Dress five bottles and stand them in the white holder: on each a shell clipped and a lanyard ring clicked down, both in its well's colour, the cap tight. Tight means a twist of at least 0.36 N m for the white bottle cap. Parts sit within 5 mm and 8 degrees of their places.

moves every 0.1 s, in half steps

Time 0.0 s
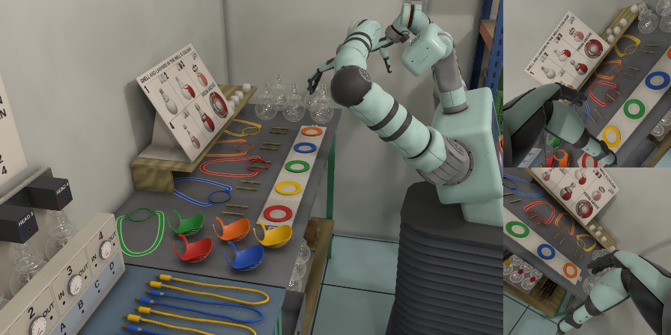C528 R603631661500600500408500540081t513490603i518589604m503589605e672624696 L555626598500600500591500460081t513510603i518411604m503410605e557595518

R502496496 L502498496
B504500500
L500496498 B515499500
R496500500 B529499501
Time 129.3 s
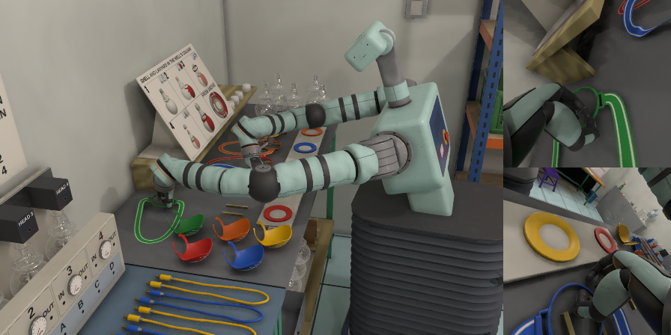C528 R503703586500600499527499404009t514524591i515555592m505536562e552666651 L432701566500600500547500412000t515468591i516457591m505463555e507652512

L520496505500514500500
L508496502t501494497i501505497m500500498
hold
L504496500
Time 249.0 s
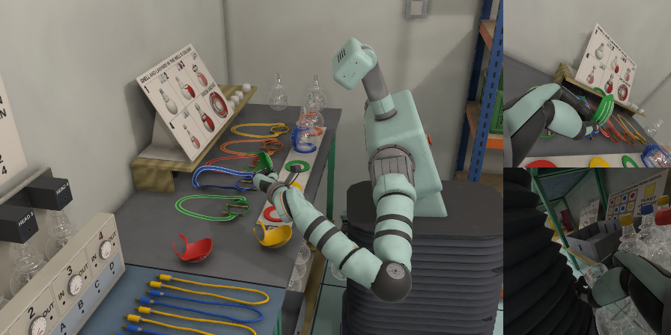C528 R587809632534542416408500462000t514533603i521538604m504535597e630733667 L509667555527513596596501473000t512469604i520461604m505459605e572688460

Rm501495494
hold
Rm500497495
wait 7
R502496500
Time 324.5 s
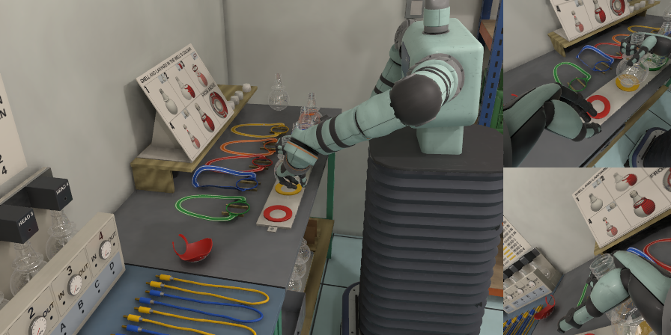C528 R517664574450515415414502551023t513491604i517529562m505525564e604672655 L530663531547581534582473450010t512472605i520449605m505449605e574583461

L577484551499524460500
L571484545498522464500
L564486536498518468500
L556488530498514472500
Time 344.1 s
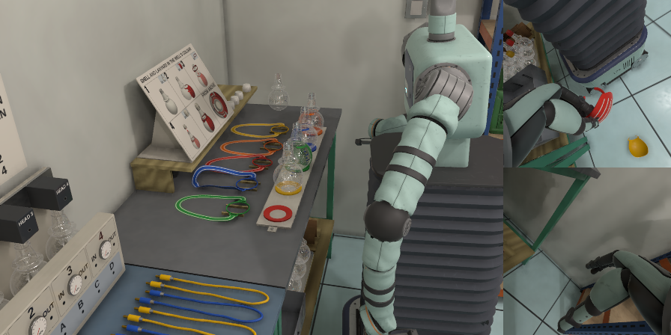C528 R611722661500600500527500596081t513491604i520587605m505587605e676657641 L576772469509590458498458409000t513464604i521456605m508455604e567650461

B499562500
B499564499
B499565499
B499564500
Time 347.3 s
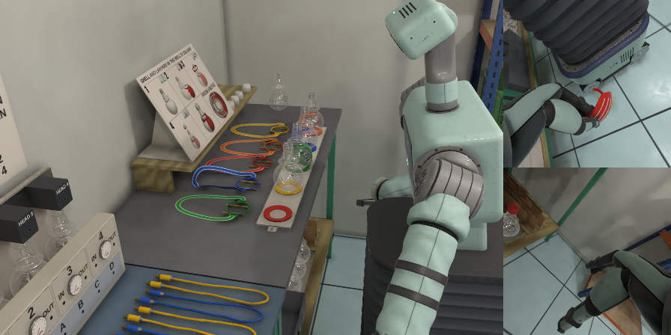C528 R602745599502600501528499596081t513491604i520587605m505587605e665676578 L567795407510590458497458409000t515464604i522456606m508455604e556674397

R500536500e498532502 L502536500e499540488
R500534500e498530502 L500534500e499538486
R502538500e496530504 L500536502e499540490
R502538500e496530504 L500536498e499540490
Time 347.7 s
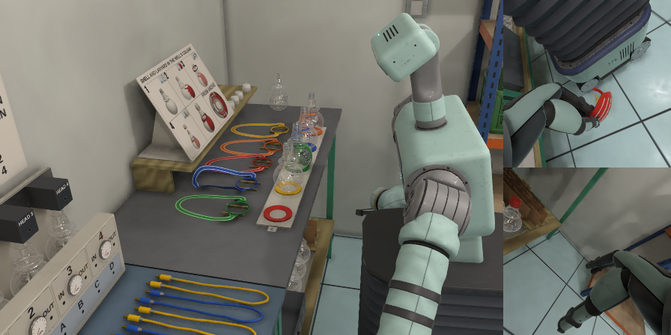C528 R602754599502600500528499596081t513491604i520587605m505587605e664683578 L567804407510590458497458409000t515464604i522456606m508455604e555683394

R502536500e496530504 L502534498500500500500e499540488
R502534500e498530502 L504534500e497540488
R502538500e496532496 L502538500e499542490
R502538500e497532492 L500538502e499542490
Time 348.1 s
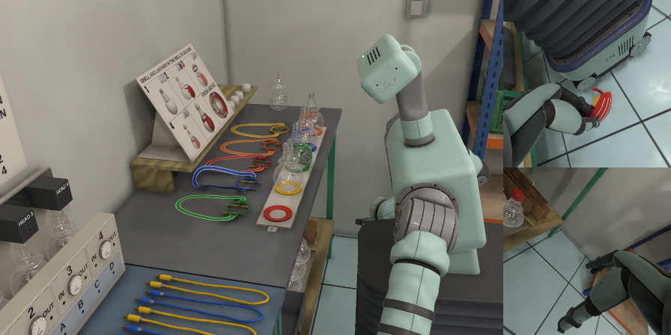C528 R602762599502600500528499596081t513491604i520587605m505587605e664689578 L568813407510590458497458409000t515464604i522456606m508455604e555692392

R502534500500500500500e497532492 L500534500e499540486
R502536500e497532492 L502534500i496511495m497510495e499540486
R500538502e494532496 L502538500e499544490
R500538502e494530500 L500538500e501544490
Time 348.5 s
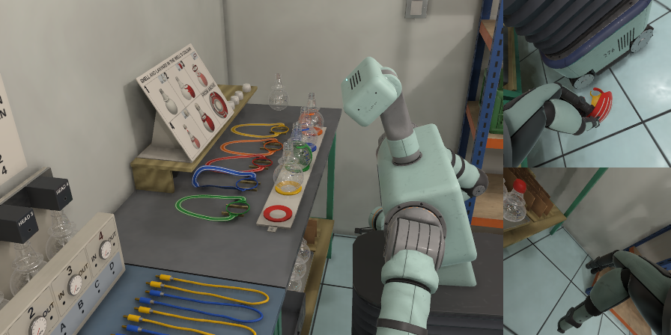C528 R602770599502600500528499596081t513491604i520587605m505587605e663696577 L568820407510590458497458409000t515464604i522456606m508455604e554701389

R502538500e494528504 L500536500e501542490
R502536500e494526506 L500534500e501540488
R502536500e494526502 L500536500e501542490
R502536500e494528494 L500536500e499542490
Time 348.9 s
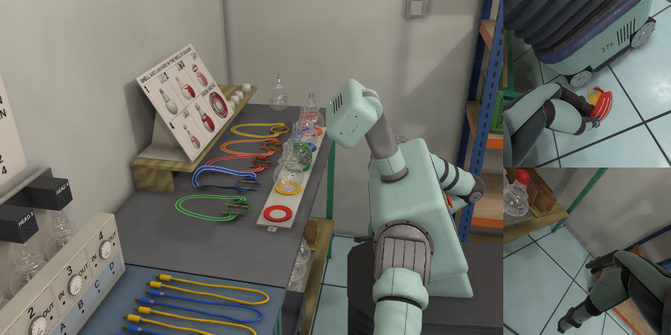C528 R602780599502600500528499596081t513491604i520587605m505587605e662702577 L567830407510590458497458409000t515464604i522456606m508455604e554710387

R500536500e495528488 L500534500e499540488
R500538502e493530486 L498536500e501542490
R500536502e492526494 L498536500500500502500e501540490
R500528500500500502500e494520502 L498528502e501536488
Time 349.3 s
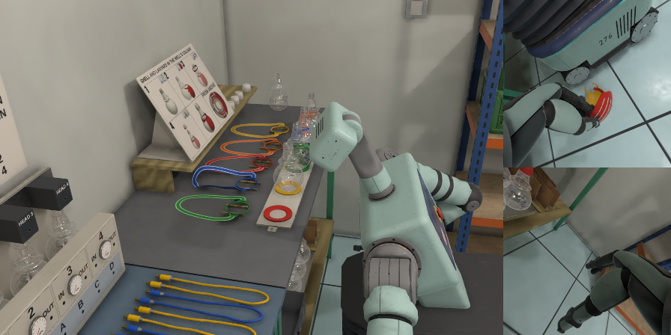C528 R602788599502600500528499596081t513491604i520587605m505587605e660708575 L567839407510590458497458409000t515464604i522456606m508455604e554719385

R500520500e494512506 L496520502e501526486
R500512500500500502500 L498510500500500502500e503516490
R500506502 L498502500
hold
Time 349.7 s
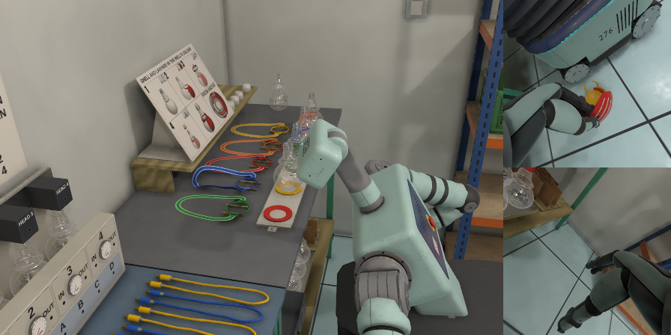C528 R601791599501600500528500596081t513491604i520587605m505587605e659710576 L566841407509590458497458409000t515464604i522456606m508455604e554723382

R502500500
hold
hold
L500520500496500502500
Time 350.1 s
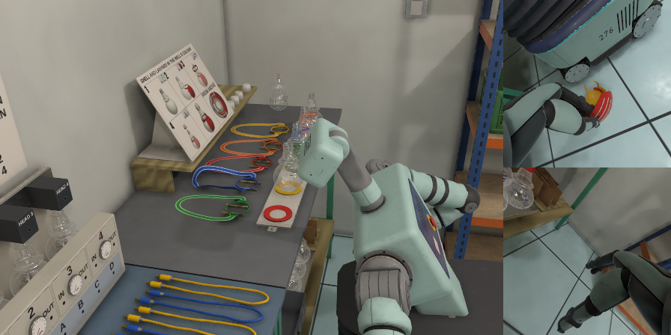C528 R601791599501600500528500596081t513491604i520587605m505587605e659710576 L566842407509590458497458409000t515464604i522456606m508455604e554723382

L498542502490500503500
R502500500 L494554502486500503500
L494562502486500503500
L494568502484500503500
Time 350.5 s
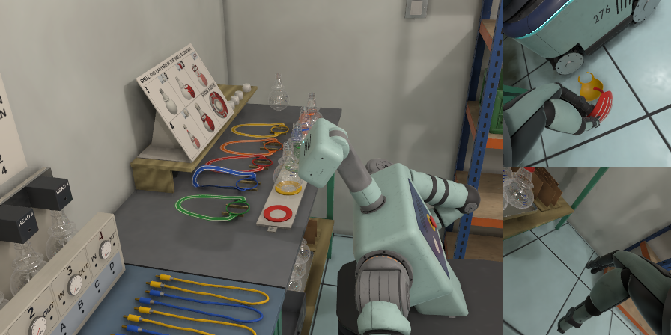C528 R602791599501600500528500596081t513491604i520587605m505587605e659710576 L565852406507587451498451413000t515464604i522456606m508455604e556734389

L494568504484500503500
L494566504484502503500
L496564504484502503500
L498554506490500503500
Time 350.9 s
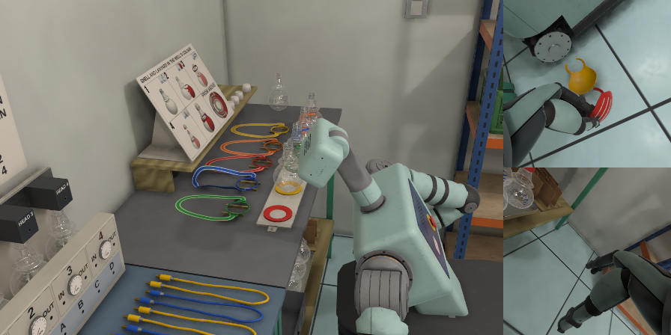C528 R602791599501600500528500596081t513491604i520587605m505587605e659710576 L563869407505580440499440420000t515464604i522456606m508455604e557748404

L501544508
L505534508498500500500
L499524508
L498510504
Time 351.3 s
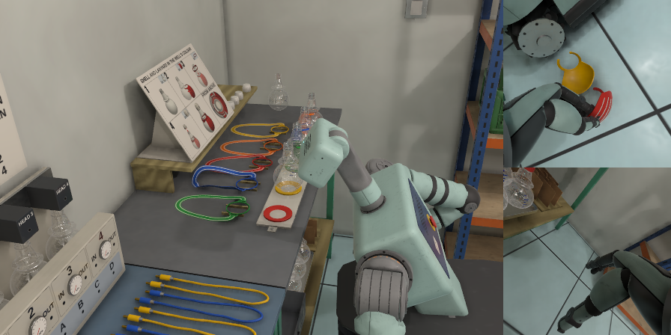C528 R602791599501600500528500596081t513491604i520587605m505587605e659710576 L563878408505579439500439421000t515464604i522456606m508455604e557756418

hold
L502498502
hold
hold
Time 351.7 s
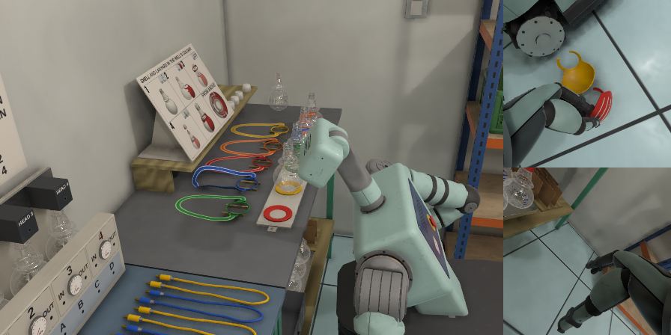C528 R602791599501600500528500596081t513491604i520587605m505587605e659710576 L563878408505579439500439421000t515464604i522456606m508455604e557757420

L504502506504500500500
L505508512506502500500
L505508514506502500500
L503506516508502501500
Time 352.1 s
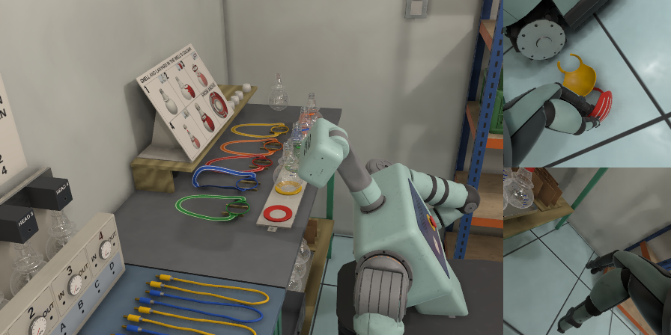C528 R602792599501600500528500596081t513491604i520587605m505587605e659710576 L564880411504581442499442419000t515464604i522456606m508455604e558759425

L503504518506502500500
L503504518504502500500
L503502518504500500500e512508529
L503500518
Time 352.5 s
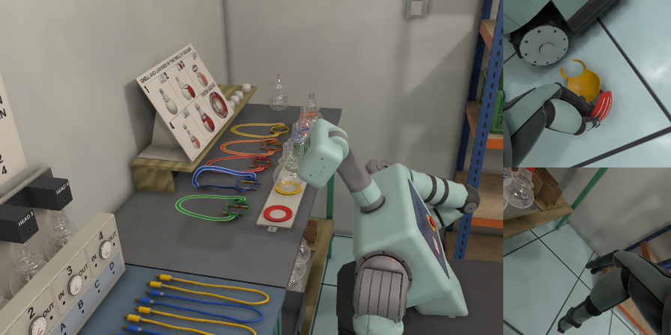C528 R602792599501600500528500596081t513491604i520587605m505587605e659710576 L564882415504584445498445416000t515464604i522456606m508455604e560761432

L505498520502500500500
L507500520
L505498520502500500500
L503498520502500500500
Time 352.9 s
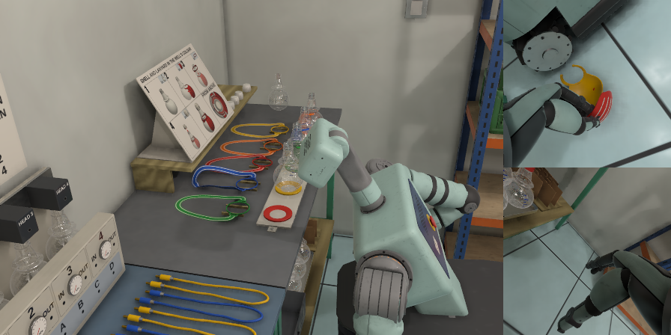C528 R602792599501600500528500596081t513491604i520587605m505587605e659710576 L565882419504584446498446416000t515464604i522456606m508455604e560760431

L503498520502500500500
L505496520502500500500
L503496510
hold
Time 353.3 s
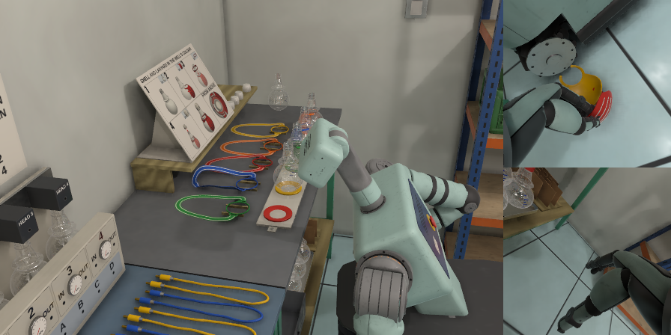C528 R602792599501600500528500596081t513491604i520587605m505587605e659710576 L565882423504585447498447415000t515464604i522456606m508455604e560760430

hold
L500498506
L501498512500502498500
L501498516
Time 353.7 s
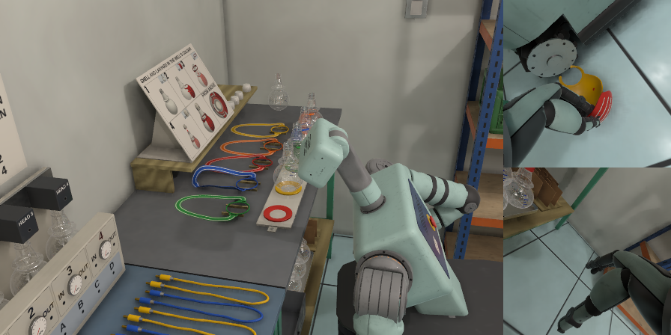C528 R602792599501600500528500596081t513491604i520587605m505587605e659710576 L565882424504585447497447415000t516464604i522456606m508455604e559760431

L501498516498502500500t503479490m497509495
L501498514
L501498514
L501498514502500500500t504479490m497508496
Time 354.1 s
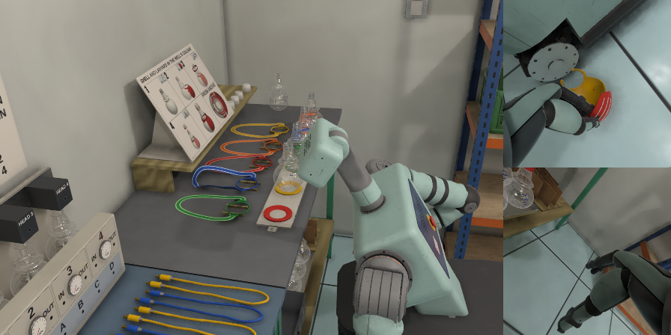C528 R602792599501600500528500596081t513491604i520587605m505587605e659710576 L566883428504584446496447416000t515464604i522456606m507455604e559761432

L503498514
L503498514502500500500
L501496512m500506497
L499496508
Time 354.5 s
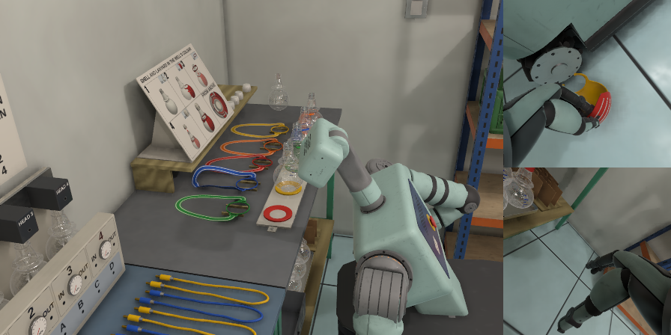C528 R602792599501600500528500596081t513491604i520587605m505587605e659710576 L566883430504585447496448415000t514464604i522456606m504455605e559761432

hold
L502498504
hold
hold
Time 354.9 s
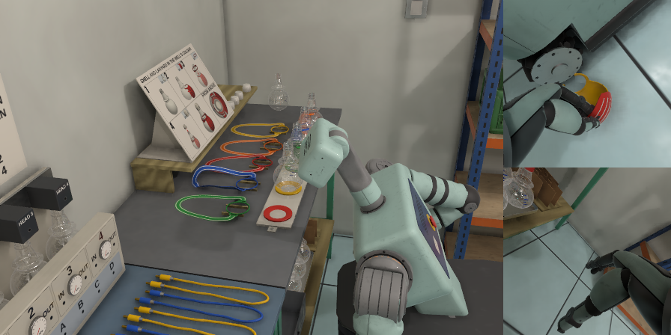C528 R602792599501600500528500596081t513491604i520587605m505587605e659710576 L566883430504585447496447415000t515465604i522456606m505455605e559761432

L500494496508500499500
L499490488512500497500
L497490482514500497500
L497490480516500497500
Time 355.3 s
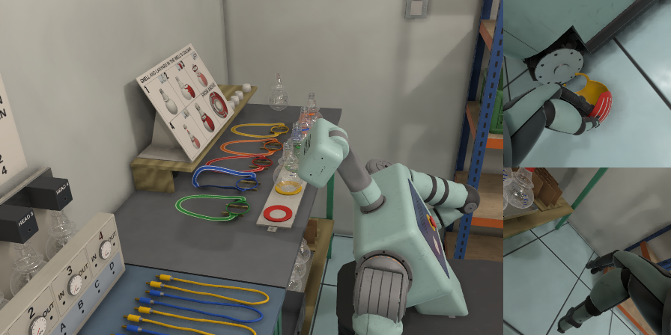C528 R602792599501600500528500596081t513491604i520587605m505587605e659710576 L565882428505589454495454411000t515464604i522456606m505454605e557760429

L497488482516500497500
L497488482514500497500t503479490i495512495
L499488482514500497500
L499486484514500499500
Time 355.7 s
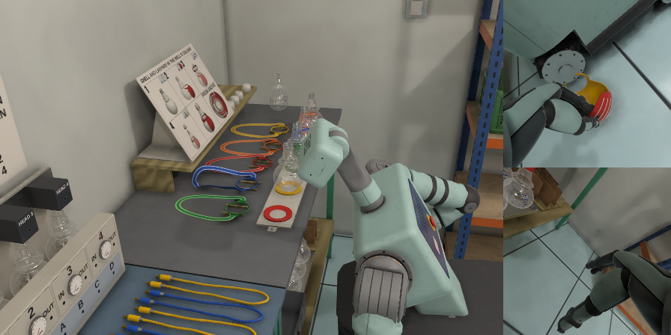C528 R602792599501600500528500596081t513491604i520587605m505587605e659710576 L565880425507593465494465406000t514464604i522456606m505454605e558759428

L497486484514500499500e517504513
L495484486514500499500e525508524
L496486494508500499500e511502509
L500492496e498500496
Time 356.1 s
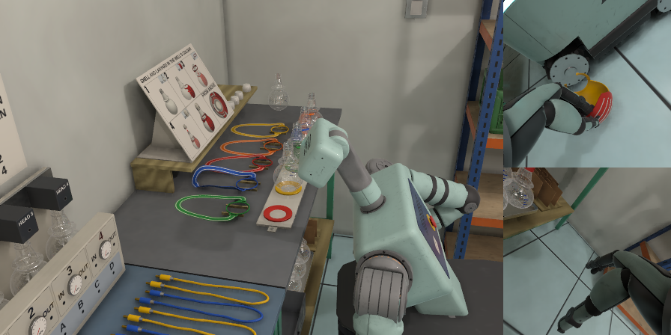C528 R602792599501600500528500596081t513491604i520587605m505587605e659710576 L564878422508596473494474404000t514464604i522456606m505454605e561760430

Le496500496
L500498500502500500500t503480491i495513494
hold
hold
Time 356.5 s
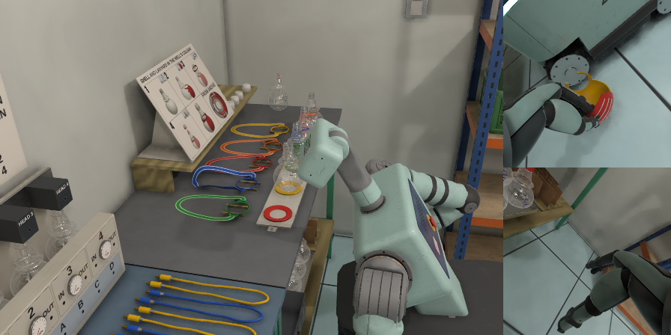C528 R602792599501600500528500596081t513491604i520587605m505587605e659710576 L564878422509596474494475403000t514464604i523457605m505454605e560760429

L500496500i494511495
hold
L502494496e478488469
L502482496e451468423
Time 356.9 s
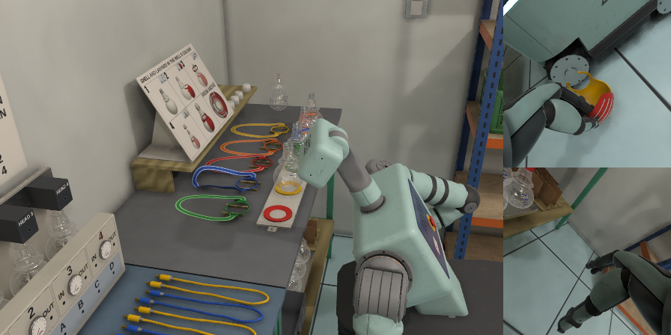C528 R602792599501600500528500596081t513491604i520587605m505587605e659710576 L564878422508596474494475403000t513464604i521456606m505453605e558759426

L498468496i495513494m500508496e453460415
L497456492504500498500e465456422
L497448486508498499500
L493440480512498497500i498517492
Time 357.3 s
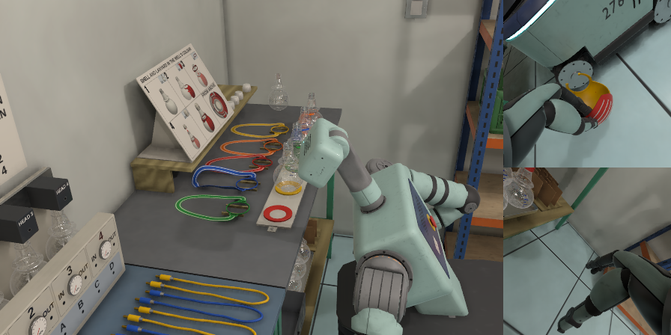C528 R602792599501600500528500596081t513491604i520587605m505587605e659710576 L564869420509597476494477403000t512463604i516455606m506454605e550749408

L492434475514496497500
L494432472514494497500
L492430471514494497500i497514494
L490430473512494497500i496512495m498509496
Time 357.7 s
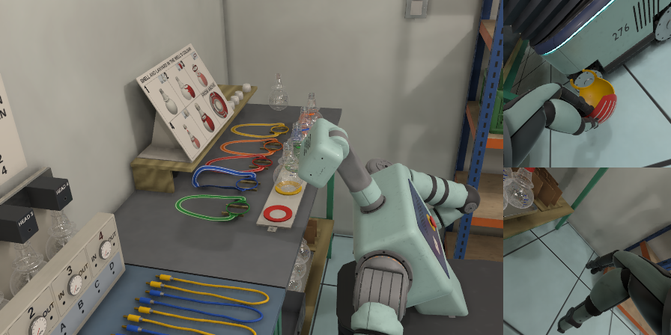C528 R602792599501600500528500596081t513491604i520587605m505587605e659710576 L562857415511598485497485401000t512464604i520457605m506453605e546737394

L490430473508492499500
L490428475506492498500i499516492
L490430475506492498500
L491434477504492500500i499517492m500507497
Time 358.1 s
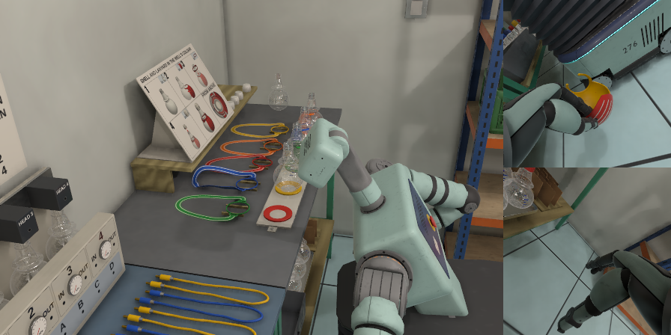C528 R602791599501600500528500596081t513491604i520587605m505587605e659710576 L559839409513599491503491400000t512464604i519456606m504454605e543722385

L491438479504492500500i497514493
L491444481504494498500
L493450484504494498500i496512495m500508496
L495458486504494500500t505479490i495506497m500509495
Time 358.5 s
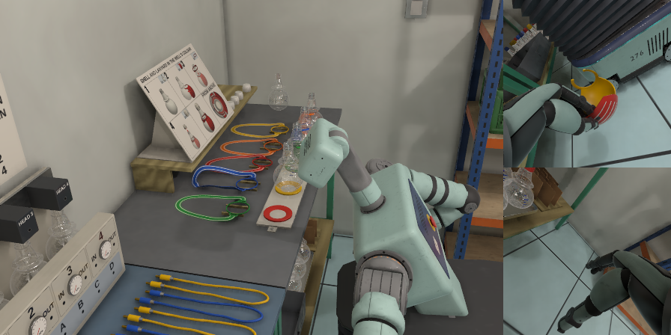C528 R602792599501600500528500596081t513491604i520587605m505587605e659710576 L557827405514599494508493401000t512464605i523459605m505453606e542711380

L495464488504496500500
L497470490i496510496
L498476494502498500500t505481491i495513494
L500486498
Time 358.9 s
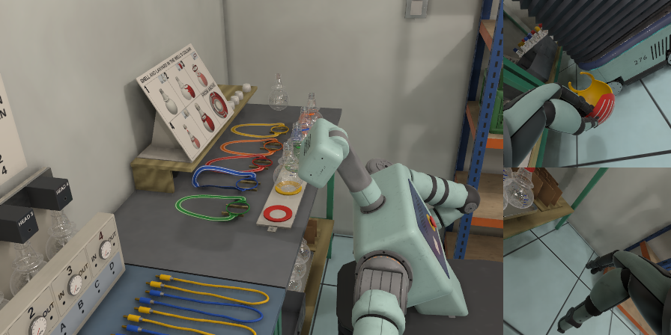C528 R602791599501600500528500596081t513491604i520587605m505587605e659710576 L556821403514599496510495401000t513463604i520456606m505453606e542705378

hold
Li500518491
hold
hold
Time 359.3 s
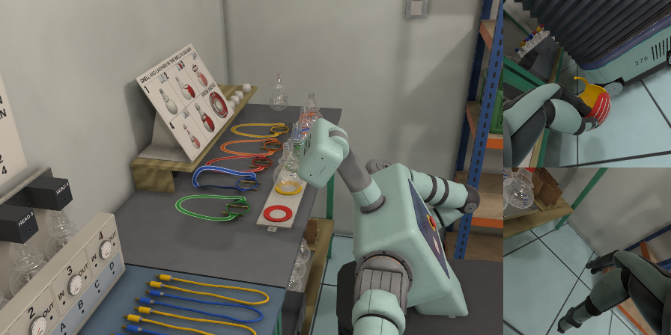C528 R602791599501600500528500596081t513491604i520587605m505587605e659710576 L556821403514599497511495401000t514464604i518456606m505455605e542705378

R500492500500500502500 L500492500t502480491i498515493m499507496
R500484500e504492498 L498482500i497513494e504486500
R500476502e506490496 L496472502500500502500e512474501
R500468502500500502500e506486496 L500464502i498515493e518468501
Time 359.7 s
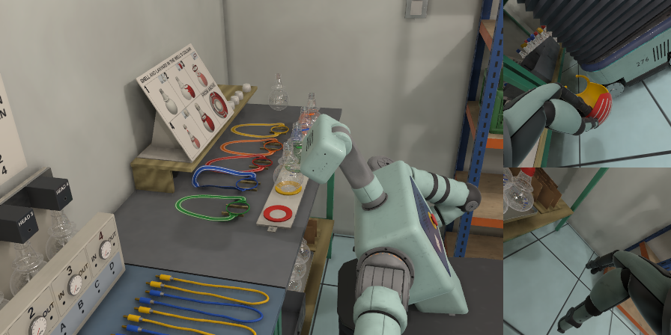C528 R601789599500600500528500596081t513491604i520587605m505587605e660708576 L555818403513599497511495401000t513464604i518456606m504455605e543701378

R502462500e508482495 L502460500e518462501
R502454500e508478493 L500452500e518456499
R500446502500500500500e511474491 L500446502e516448497
R500456502e506478492 L500454502e514458501
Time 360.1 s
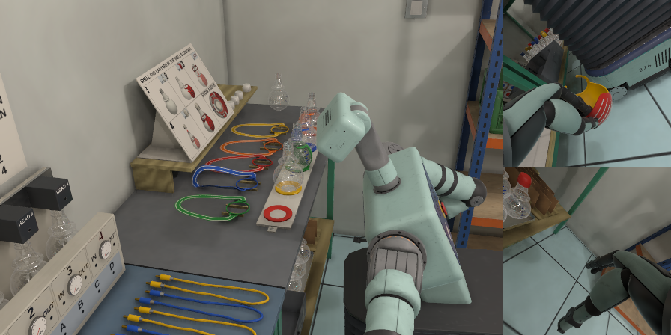C528 R601778599499600500528500596081t513491604i520587605m505587605e663702574 L555807403513599497511495401000t513464604i518456606m504455605e548691377

R500460500e506480494 L500458500e514462503
R502460500e506478494 L502456500500500502500e514460503
R502460500e504476494 L502458500e514462503
R500458500e504476494 L500456502t502481491e514460503
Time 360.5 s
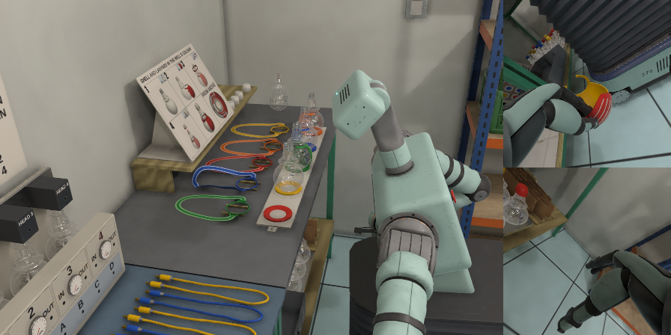C528 R601769599499600500528500596081t513491604i520587605m505587605e664697573 L555798403512599497511496401000t513464604i518456606m504455605e551682378

R500460502e504476496 L502458500e512462505
R502458502e504474496 L502458500e512462505
R502460500e504472494 L500458500e512462505
R502458500e504472494 L502456502e514462505
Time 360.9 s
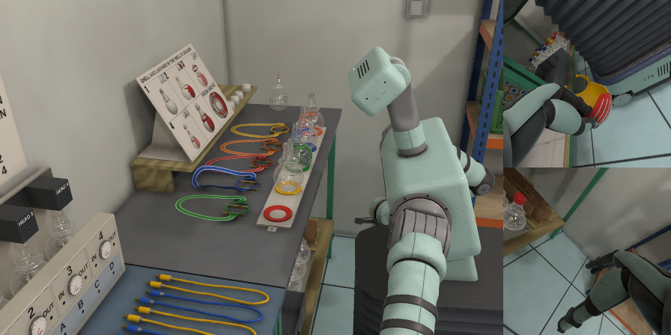C528 R601760599499600500528500596081t513491604i520587605m505587605e665691572 L555789403512599497511496401000t513464604i518456606m504455605e554673379

R502456502e504470496 L502454500e514458503
R502456502e504470496 L502454500e512458503
R500458500e502472496 L502458502t501481492m500506497e510462505
R500458500e502472496 L502458500e510462505
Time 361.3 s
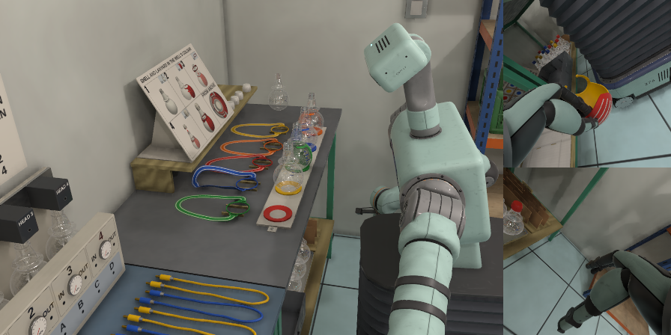C528 R601751599499600500528500596081t513491604i520587605m505587605e666684571 L555780403512599497511495401000t512464604i518456606m504455605e557664379

R502460500e502470496 L502458500e512462503
R502460500e502470496 L502456500498500498500e512462503
R502458502e502470496 L502456500e510460503
R502458502e502470496 L502458502e510462503
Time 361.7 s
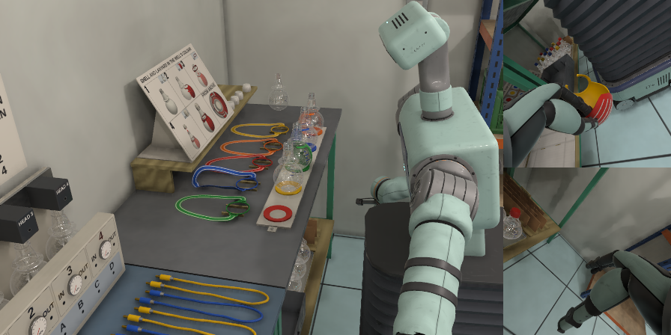C528 R601742599499600500528500596081t513491604i520587605m505587605e667677570 L555771403513599496511495401000t512464604i518456606m504454605e559655380

R502460500e502470496 L502458502e510464503
R502462500e502470498 L502460500e510464505
R502462502e502470498 L502460500e510464505
R502460502500500498500e500470498 L502458502t501481492i498514494m500507496e510464503
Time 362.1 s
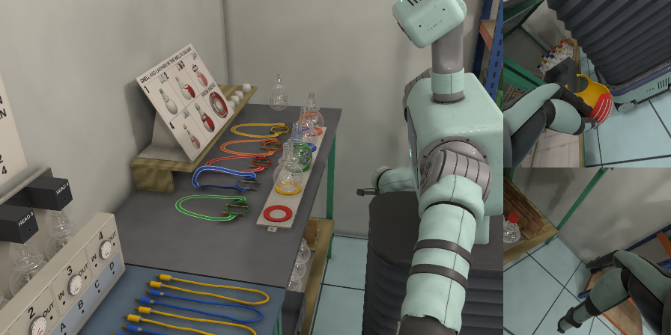C528 R601733599499600500528500596081t513491604i520587605m505587605e667670569 L555762403513599496511495401000t512464604i518456606m504454605e561647381

R502458500e500468496 L502458502e510462503
R502458500e502466496 L502456500i498512495m500508496e510462503
R502462502e502466498 L502460500500500498500t502480491i496504498m499510495e510466505
R502470502e500468502 L502468500e511474509
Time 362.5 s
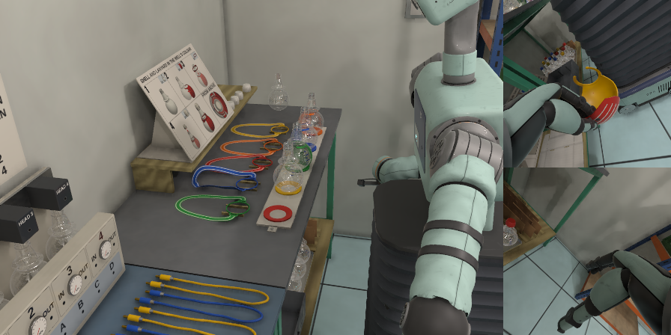C528 R601724599500600501528499596081t513491604i520587605m505587605e667663569 L556754403514599496511495401000t510464604i522459605m505453606e564639382

R502478500e500474502 L502476500e510482507
R500486500e500486500 L502484502t504481492i497510496e506488502
Lt504482492i497512495m501509495e504494498
R500496502
